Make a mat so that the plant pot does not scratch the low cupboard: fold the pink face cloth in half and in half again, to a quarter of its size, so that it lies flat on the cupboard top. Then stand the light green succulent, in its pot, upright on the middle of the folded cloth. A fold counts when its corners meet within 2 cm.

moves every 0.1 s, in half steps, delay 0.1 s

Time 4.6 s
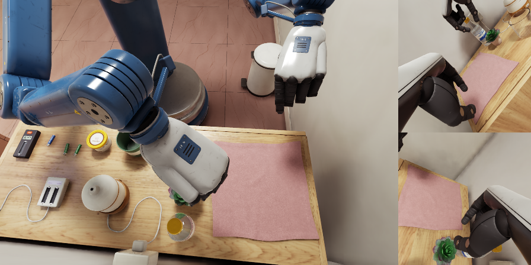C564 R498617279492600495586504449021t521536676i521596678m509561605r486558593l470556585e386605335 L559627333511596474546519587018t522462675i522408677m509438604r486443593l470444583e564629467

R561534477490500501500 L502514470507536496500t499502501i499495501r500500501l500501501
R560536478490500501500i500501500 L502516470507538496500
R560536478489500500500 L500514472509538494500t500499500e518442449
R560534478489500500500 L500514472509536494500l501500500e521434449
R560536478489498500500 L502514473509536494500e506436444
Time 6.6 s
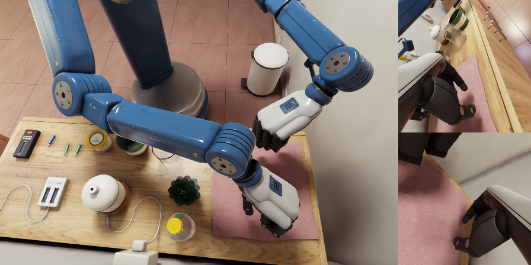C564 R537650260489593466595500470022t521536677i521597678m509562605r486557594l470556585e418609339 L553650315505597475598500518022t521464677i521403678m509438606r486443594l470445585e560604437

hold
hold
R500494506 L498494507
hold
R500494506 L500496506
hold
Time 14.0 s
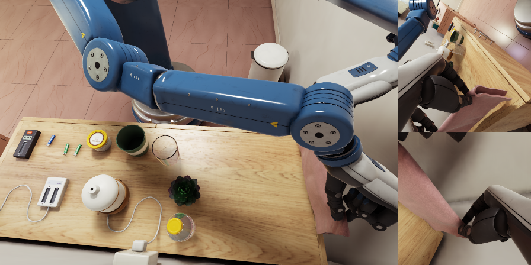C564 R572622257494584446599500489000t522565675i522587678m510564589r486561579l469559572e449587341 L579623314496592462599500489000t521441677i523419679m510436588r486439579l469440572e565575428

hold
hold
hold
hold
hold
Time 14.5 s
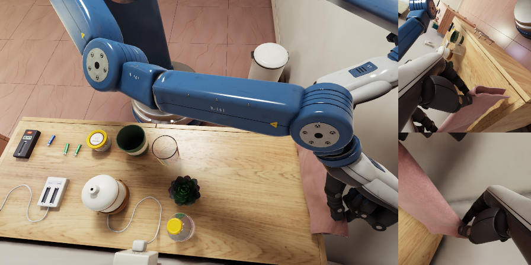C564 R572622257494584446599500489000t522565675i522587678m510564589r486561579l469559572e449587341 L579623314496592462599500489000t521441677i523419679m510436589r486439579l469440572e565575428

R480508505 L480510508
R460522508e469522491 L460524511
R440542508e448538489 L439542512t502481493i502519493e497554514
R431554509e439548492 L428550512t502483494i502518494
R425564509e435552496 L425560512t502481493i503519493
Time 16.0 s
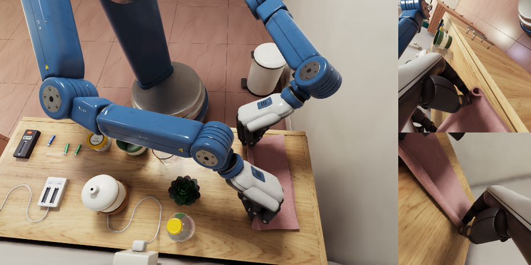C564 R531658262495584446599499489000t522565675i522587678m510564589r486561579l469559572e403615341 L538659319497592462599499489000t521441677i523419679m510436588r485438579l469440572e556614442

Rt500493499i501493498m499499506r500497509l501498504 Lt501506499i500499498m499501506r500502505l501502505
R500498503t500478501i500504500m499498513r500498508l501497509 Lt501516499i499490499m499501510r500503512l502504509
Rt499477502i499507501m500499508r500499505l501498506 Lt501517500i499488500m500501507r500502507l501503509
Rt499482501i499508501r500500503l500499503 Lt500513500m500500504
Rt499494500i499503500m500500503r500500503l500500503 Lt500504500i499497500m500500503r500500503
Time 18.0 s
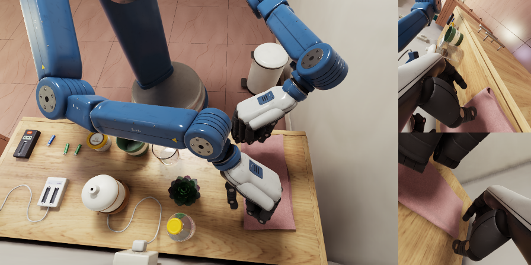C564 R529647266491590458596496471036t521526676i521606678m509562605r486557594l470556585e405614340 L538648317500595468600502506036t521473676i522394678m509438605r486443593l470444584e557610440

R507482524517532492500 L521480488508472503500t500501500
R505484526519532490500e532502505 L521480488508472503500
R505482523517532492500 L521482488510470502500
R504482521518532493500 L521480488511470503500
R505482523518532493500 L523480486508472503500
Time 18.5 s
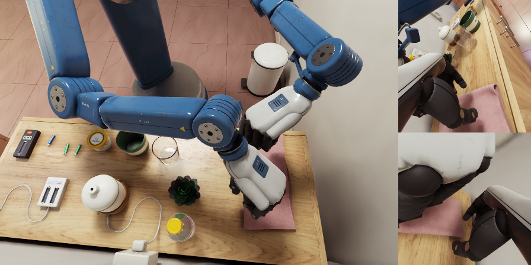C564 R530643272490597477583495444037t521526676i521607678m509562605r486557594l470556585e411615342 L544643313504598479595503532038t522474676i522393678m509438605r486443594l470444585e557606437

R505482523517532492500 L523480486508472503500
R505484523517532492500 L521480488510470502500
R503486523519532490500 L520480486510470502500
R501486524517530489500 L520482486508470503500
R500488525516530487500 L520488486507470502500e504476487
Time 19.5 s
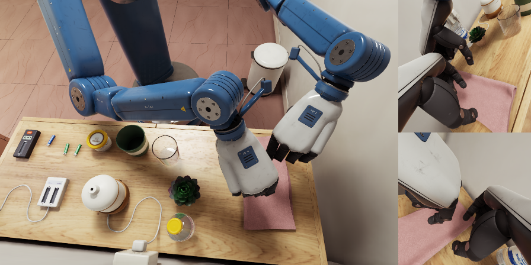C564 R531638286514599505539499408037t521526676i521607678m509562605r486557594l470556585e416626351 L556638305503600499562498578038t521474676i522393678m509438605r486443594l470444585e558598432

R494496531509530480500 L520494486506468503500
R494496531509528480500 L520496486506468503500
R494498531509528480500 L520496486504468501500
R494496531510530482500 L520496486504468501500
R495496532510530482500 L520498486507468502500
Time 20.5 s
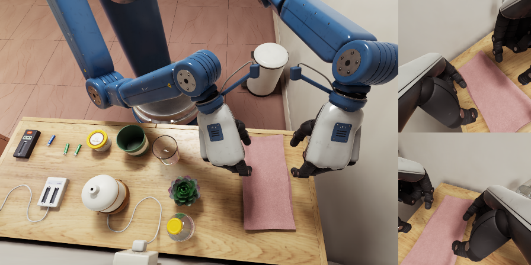C564 R529636299550586503490509401037t521526676i521607678m509562605r486557594l470556585e415643370 L565638297494599512513489599038t521474676i522393678m509438605r486443594l470444585e555590426

hold
hold
hold
R502510493497498500500 L494510494497500500500e492490491
R503526483494498500500 L490524484494500500500e490488490
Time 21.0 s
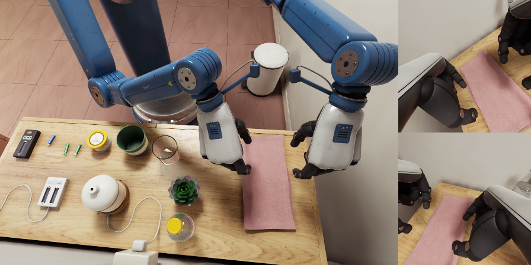C564 R530637299550586503489510401037t521526676i521607678m509562605r486557594l470556585e415643370 L565639296494599511511490599038t521474676i522393678m509438605r486443594l470444585e556590426

R506544472492498500500 L485540476492498500500e490486487
R509554463490496501500 L482552470489496503500e487490487
R509560461489496500500 L482558467487496501500e480490480
R509560463489498500500 L483558469487498501500e473490478
R506550475492500500500 L486546477489498500500e475492480
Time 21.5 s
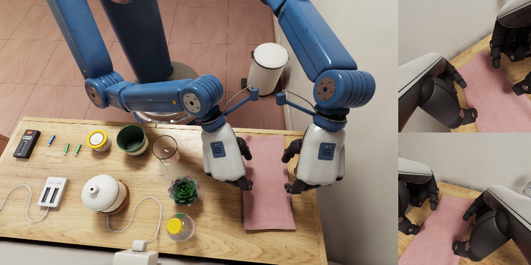C564 R532652289549587498492502400037t521526676i521607678m509562605r486557594l470556585e412644371 L561653287493600504510497599038t521474676i522393678m509438605r486443594l470444585e553587423

R503540486493500498500 L493538490e476496484
R501534496 L497532500e480496486
R499530501 L499528504e482494487
R500522503 L500520503e480490488
R500514503 L501512504e480492488
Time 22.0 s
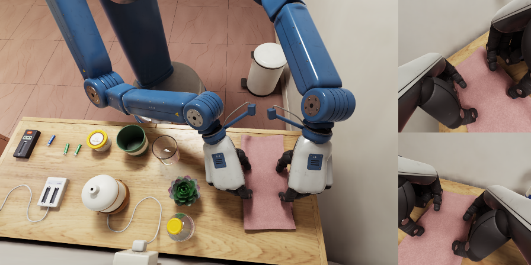C564 R532660287550587496492500400037t521526676i521607678m509562605r486557594l470556585e410646373 L560661285494600501509500600038t522475677i522394678m509438605r486443594l470444585e551586422

R500514503 L500514506i499498500e479496490
Le480500491
R501512501
L500512506t499498500i499497500
Rt499502500i499499500 Lt500497500i499500500
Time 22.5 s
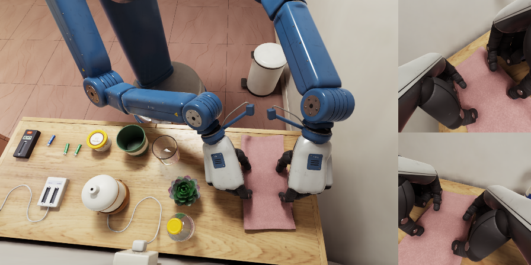C564 R532660287550586496492499400037t522526676i522607678m509562605r486557594l470556585e410646373 L560661285494600501509500600038t521475676i521394678m509438605r486443594l470444585e550585421

Rt499506500i499496500 Lt500494500i500504500
hold
Ri500496500 Lt500499500
Rt498504500i500495500 Li500504500
Rt498504500
Ri499495500 Li500504500
Rt498504500i499495500 Li500504500
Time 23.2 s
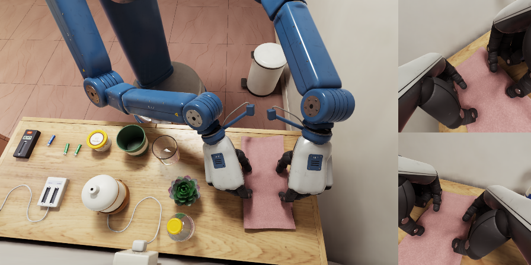C564 R532660286550586495492499400030t523531677i522603678m509562605r486557594l470556585e410646373 L560661284494600500509500600036t521475676i522397678m509438605r486443594l470444585e550585421

Rt498504500i500494500 Li500505500
Rt498504500i500494500
Rt498505500i500493500 Li500505500
Rt498505500i499493500 Li500505500
Rt498505499i499492499 Li500506500
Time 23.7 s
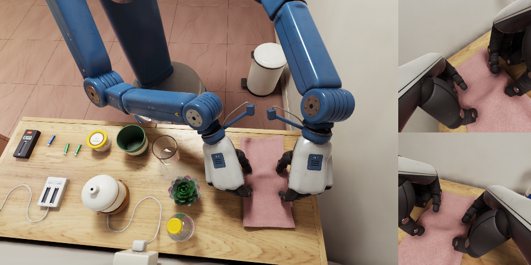C564 R532660286550586495492499400024t523535677i522598679m509562605r486557594l470556585e410646373 L560661284494600500509500600035t522475677i522400678m509438605r486443594l470444585e551585421

Rt498506499i500495499 Li500506500
Ri500498499 Li500507499
L500514508500500500500i500507499
Rt498503500 Lt500487498i501512497m500500498r500500498l500500498
Rt498503500i499500500 Lt501475496i503522494m500501495r500500496l500500496
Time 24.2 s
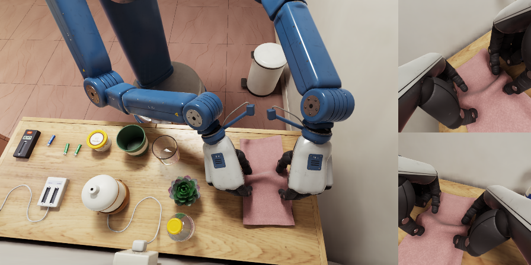C564 R533660286550586495492499400018t524539677i522595678m509562605r486557594l470556585e410646373 L560661284494600500509501600029t522474676i522409677m509438605r486443593l470444584e551585421

Rt498504500 Lt502465492i504529490r500500496l501500496
Rt498504500 Lt502473493i504522492m500500495r500500496l501499496
Rt498504500 Lt502481495i503515495m500500495r500500496l501499496
Rt498505500 Lt502481495i503515495m500500496r500499496
Lt501479494i502517493m500500496r500499496l500499497
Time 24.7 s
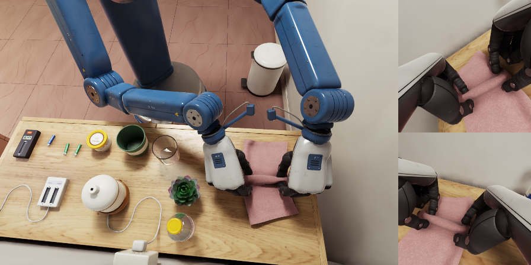C564 R533660287550586495492499400014t524543677i522595678m509562605r486557594l470556585e410646373 L560662285494600500508500600000t523453674i525426674m509439596r486443586l470443578e551585421

Rt497505500 Lt501477493i502520492m500500496r500499496l500499497
Rt497505499 Li503521492m500500496r500499496l500499497
Rt497506499 Lt502476492i504522491m500499496l500499497
Lt502474492i504523491r499498498
Lt502473491i504523490m500498498r499498498l500499498
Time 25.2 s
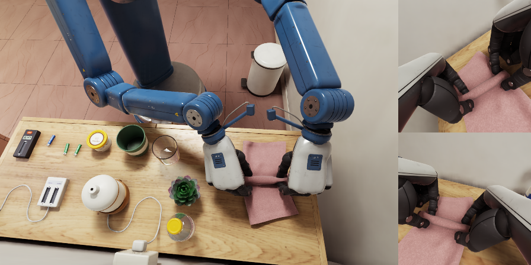C564 R533660286550586495492499400008t524549677i522595678m509562605r486557594l470556585e410646373 L560662284494600500508500600000t523453675i526428675m509437590r486441581l469441573e551585421

Rt498503500 Lt502472491i503524489
Rt498503500 Lt502471490i503525489r500498499
Rt498504500
Rt498504500 Lt502470490
Rt498504500 Lt502469489i503526488
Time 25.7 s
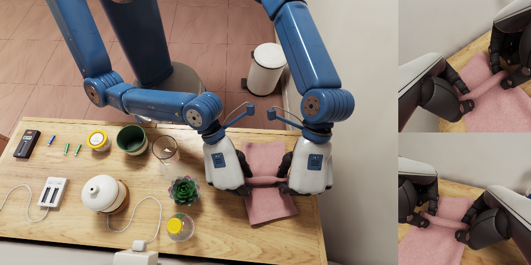C564 R533660287550586495492499400004t524553677i522595678m509562605r486557594l470556585e410646373 L560661284494600500508501600000t523454676i526428676m509436589r486439580l469441572e551585421

Rt497505499
Rt497505499 Lt502468489i503527488
Rt497505499 Li504527487
Lt502467488i504527487
Rt498503500 Lt503466488i505528487
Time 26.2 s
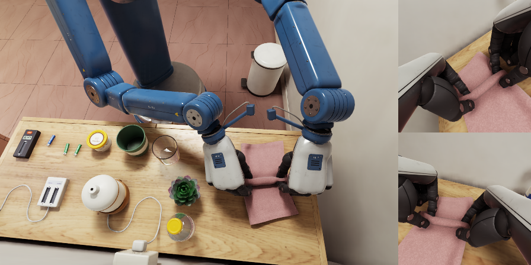C564 R533660287550586495492499400000t524558677i522595678m509562605r486557594l470556585e410646373 L560661284494600500508501600000t522454676i524429677m509436589r486439580l469441572e551585421

Rt498503500 Lt503466488
Rt498504500
Rt498505500 Lt503464488i505528487
Rt498502499 Lt503464487
Rt498512495i501487497m500500498r500500498l500500498 Li505529486
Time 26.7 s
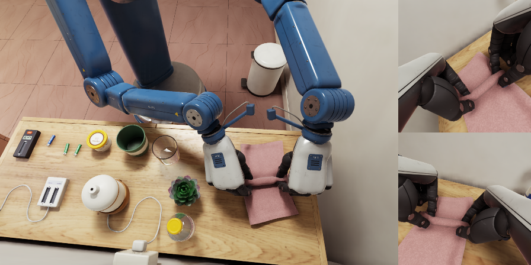C564 R533660287550586495492499400000t524560678i522595678m509562605r486557594l470556585e410646373 L560661284494600500509501600000t522455677i525430677m509436589r486439580l469441572e551585421

Rt500524490i503475493m500499495r500500496l500500496 Lt503463487i505530486
Rt501530486i505468489r500500496l501500496
Rm500500495r500500496l501501496
Rm500500495r500500496l501501496 Lt503461486i505530485
Rm500500496r500501496 Lt503460485i506531484
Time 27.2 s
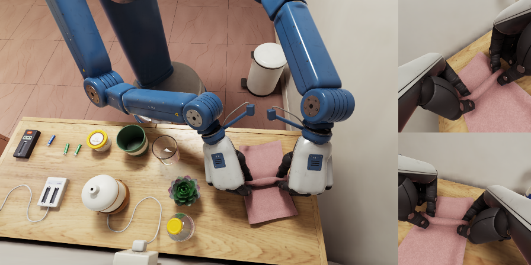C564 R532661286550586495492499400000t524565675i522591677m509561598r486557587l470557578e410646373 L560661284494600500508501600000t522455678i525431677m509436589r486439580l469441572e551585421

R500508503m500500496r500501496l500501497 L500512508
R500494500500500503500m500500496r500501496l500501497 L500498506497500500500
R499476496494500503500m500500496r499501496l500501497 L500480503493500501500e517494506
R500452492490500501500m500501496l500501497 L500456497487502501500
R499428487487500501500r499502498 L500428492484502501500
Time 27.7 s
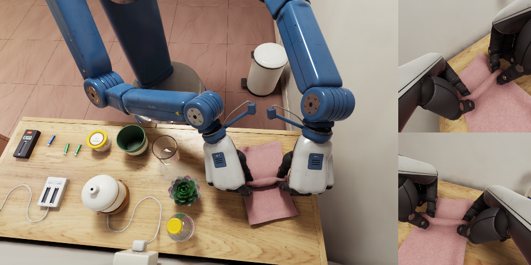C564 R533656285549587492492495400000t524565675i522591677m510562591r486558581l469558574e410645372 L560658283494600496509505600000t521455678i524431677m509436589r486439580l469441572e556584424

R497418483484502501500m500502498l500501499 L497416486483502503500
R497420477482502501500r500502499e510476470 L496416479482502504500
R498424466480502503500r500502499 L496422467480502503500
R496426453480502503500 L495426457480502503500
R495430449482502501500 L494430450480502503500e462466461
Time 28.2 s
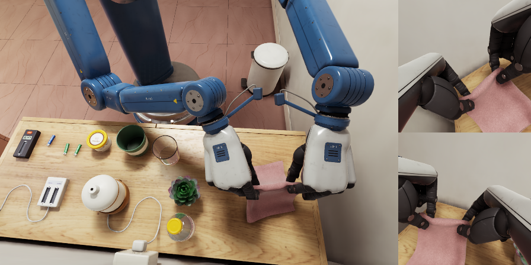C564 R532636276547585477491479403000t524565675i522591677m510564589r486561580l469559572e412640365 L559637274491598480510521597000t521455678i524430677m509436589r486439580l469441572e559580425

R495434449482502501500 L494434450480502503500e461452460
R496446459484502501500 L494442459482502501500e461456460
R496460473487502501500 L496456473487500501500t504461486e461470471
R499476487 L499476490e468486478
R500490497496500499500 Le478496488
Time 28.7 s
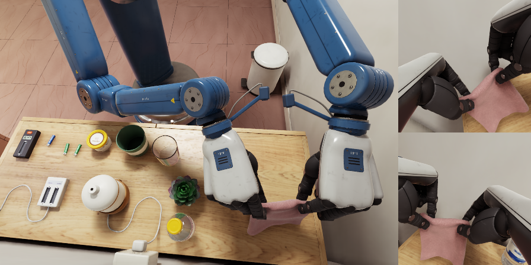C564 R531624265546582467490468406000t525566675i522591678m510564589r486561580l469559572e413634359 L558625263489595469511532594000t521454678i524429678m509436589r486439580l469441572e553571418

L500496506497500500500
hold
R499498504 L497496508
hold
hold
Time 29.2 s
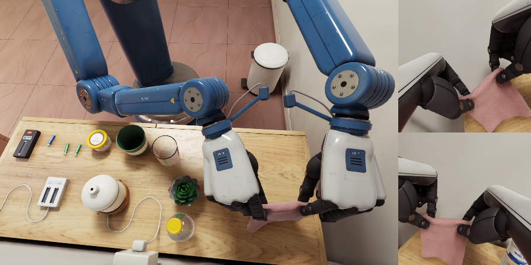C564 R531624265546582466490467406000t525566675i522591678m510564589r486561580l469559572e413635360 L558625262489594468511533594000t521453678i524429678m509436589r486439580l469441572e553571418

hold
hold
hold
hold
hold
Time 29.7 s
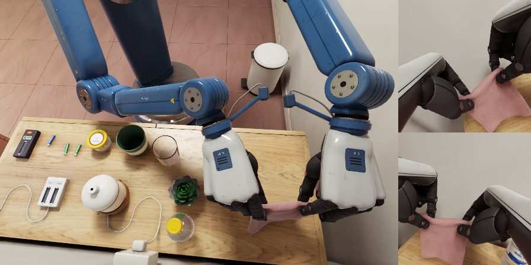C564 R531624265546582466490467406000t525566675i522591678m510564589r486561580l469559572e413635360 L558625262489594468511533594000t521453678i524429678m509436589r486439580l469441572e553571418

hold
hold
hold
hold
hold
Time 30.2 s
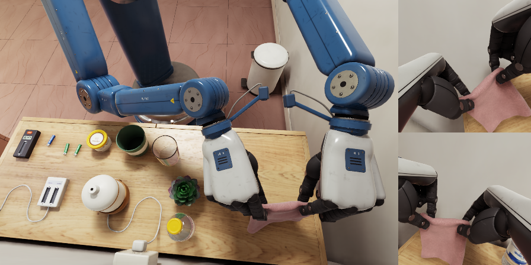C564 R531624265546582466490467406000t525566675i522591678m510564589r486561580l469559572e413635360 L558625262489594468511533594000t521453678i524429678m509436589r486439580l469441572e553571418

R503510517 L500508520
R504524533 L502522537e532518522
R506540550500500500500 L508538554501500499500e550524543
R509544561503500500500 L510542565503500500500e554528547
R507548571507500499500 L509546575506500500500e554528550
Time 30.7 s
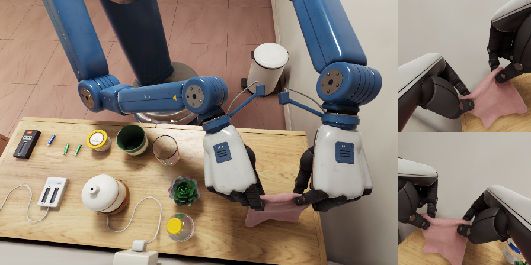C564 R532632274546582467490468406000t525566675i522591678m510564589r486561580l469559572e411640365 L559633271491595469511532594000t521453678i524429678m509436589r486439580l469441572e565575428

R507544574510500499500 L509544578508502500500e549522550
R506544575508500500500 L507544579508502500500
R509546575506500500500e499524537 L509546578507500502500
R509550575 L510550577
R507550574501500501500 L510550577
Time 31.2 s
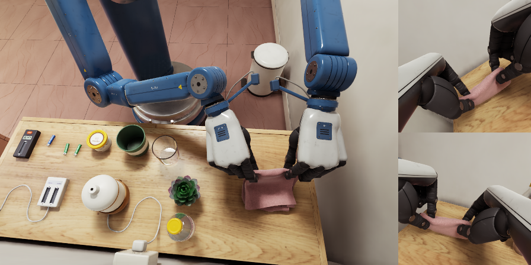C564 R534645293547583471489473404000t524566675i522591678m510564589r486561580l469559572e409648376 L561646291491596473511528596000t521454678i524429678m509436589r486439580l469441572e580580444

R509548575 L509548578
R507540574 L509544578
R506534569e498518535 L509534572503502500500
R505524562e500514528 L508528565
R504514547e504510521 L506514550
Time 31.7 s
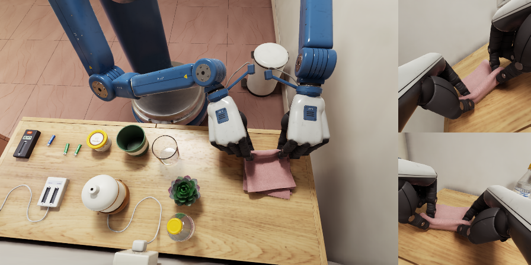C564 R536655312547583471489473404000t524566675i522591678m510564589r486561580l469559572e407654388 L563656309491596474511527596000t521454678i524429678m509436589r486439580l469441572e590585460

R502508534e505506514 L502510537
R500502517 L503502520
L500500508
hold
hold
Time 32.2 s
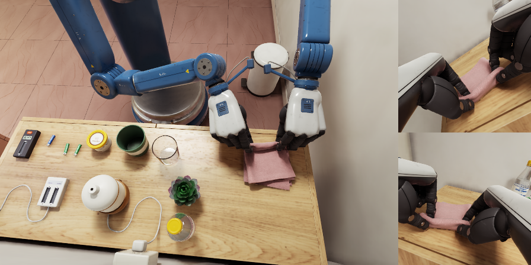C564 R537657316547584472489473404000t524566675i522591678m510564589r486561580l469559572e408656390 L564658314491596474511527596000t521454678i524429678m509436589r486439580l469441572e592586464

Rt501526488i505471490 Li506532485
Rt499514493i503478493m500500503r500499502l501499502 Lt503473490i504520491m500501503r500501502l501501502
Rt497491499i500492498m499500506r500497509l501498503 Lt501493496i499491500m499501508r500504505l501503508
Rt497476501i499503500m499498514r500498507l501497510 Lt500507498i499486499m500504512r500502508l500502508
Rt497474502i499506501r500498510 Lt500510499i498478500m500501510r500502506l501502509
Rt498478501i499507501r500499507l500499506 Lt500512501i498479500m500498505l501501506
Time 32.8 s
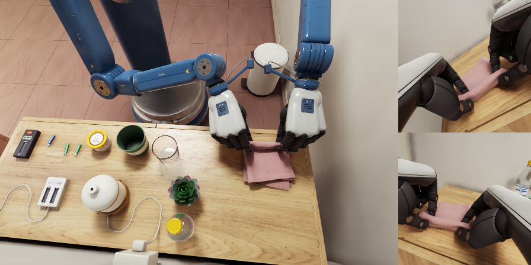C564 R536657316547584472489474404007t522548676i522591677m509562600r486558588l470556580e408655390 L564658314491596475511526596006t521456676i523418677m509439600r486442587l469443580e592586464

Rt499492500i499502500m500500503r500499504l500500503 Lt500505501i498489501m499500503r500500503
Rt500501500i500499500r500500502 Lt500500501i499499500m500500503r500500503
R500496503t500501500i500501500l501500501 L497496503t500501500i500501500r500500503
R500488506m500501501e504494487 L498488507t500501500r500500503
R500476511e505490479 L500476511t500501500r500500503
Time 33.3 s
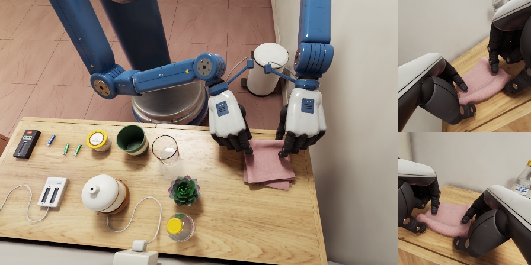C564 R537657316547584472489474404021t521536676i522597678m509561605r486557594l470556585e408655389 L564658314491596475512526596022t521464677i522403678m509438605r486442592l470444585e592586465

R498458516503500500500e506484469 L503458514501500501500
R497446517506500500500e512482466 L503444517506500500500
R491432511508500500500e519482468 L508430511507500499500e511454492
R486428505511500500500e524484473 L510426504510500499500
R487434501510498499500e524484479 L510436499511500497500
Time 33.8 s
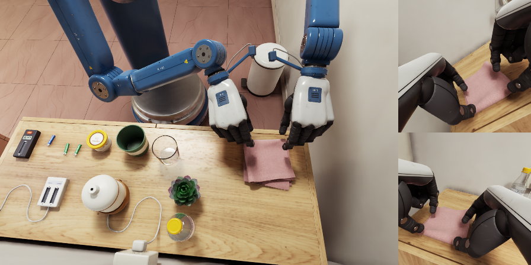C564 R535644320547584475489477403023t521535676i522598678m509562605r486557594l470556585e410652382 L566645317491597478511523597023t521465677i522403678m509438605r486443594l470444585e596576466

R490452501508498500500e520488483 L504452499510502499500
R494474500 L503474500
hold
R499498501
hold
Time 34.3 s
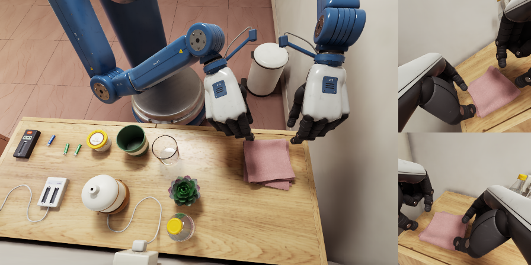C564 R534636320548585479490482402023t521535676i522598678m509562605r486557594l470556585e412650380 L568637317491598483512518598023t521465677i522403678m509438605r486443594l470444585e596572464

hold
hold
R497498500 L496498501
R496498499
hold
L497498500
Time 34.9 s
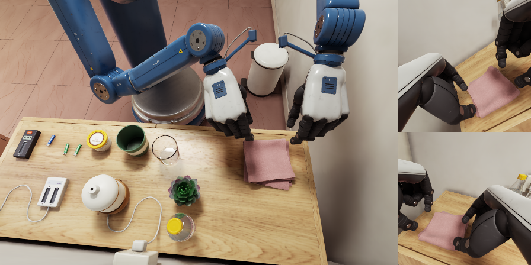C564 R534636320548585479490482402023t521535676i522598678m509562605r486557594l470556585e412650380 L567637317491598483512518598023t521465677i522403678m509438605r486443594l470444585e596572464

R499498501
hold
R490496501501498501500t500496500i500504500 L492500497500502497500t500503500i500496500
R477492500503494503500t500493500i500507500 L482504487502510493500t500504500
R458486497504490507500t501491500i500509500 L468510473502518487500
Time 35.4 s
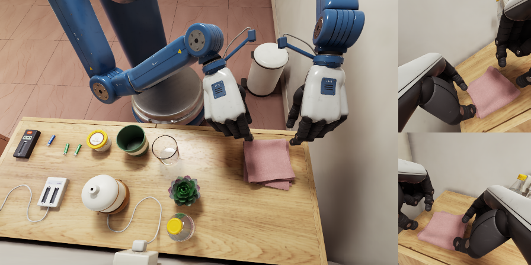C564 R532635320547586481491483402029t521532676i522601678m509562606r486557594l470556585e410650380 L566638315493598484515517597027t521467677i522400678m509438606r486443594l470444585e595572462

R442482495504486510500t500494500 L458514460503524483500
R435478493505484511500t500497500e451482464 L451518453503528480500
R431478495508482511500 L448518453502532479500
R429476493510480513500 L448520453500532477500
R431478495508480514500 L450520454500530477500e437506427
